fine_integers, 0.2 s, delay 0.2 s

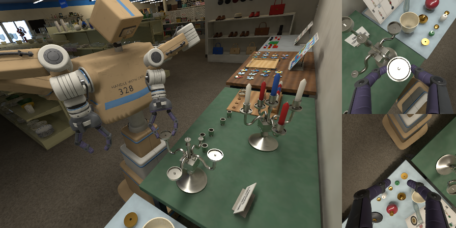R 288 -327 261, 0 0 -100, 62 78 1, 36, tips 0 -27 146, 0 26 146. L 379 -93 214, 39 -32 -87, -65 -76 -1, 47, tips 0 32 146, 0 -32 146. Base. Camera 803 -426 637, -63 57 -53, 72 69 -12
28799,-32652,26118,10376,29626,79,3625,0,-2686,14567,0,2599,14618,37879,-9306,21358,27018,-9967,7276,4690,0,3176,14601,0,-3174,14645,0,0,0

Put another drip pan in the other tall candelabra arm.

28805,-32657,26111,10373,29620,54,3624,0,-2684,14565,0,2652,14613,38010,-9354,21151,27014,-9966,7276,3222,0,2235,14409,0,-1798,14346,-1,5,0
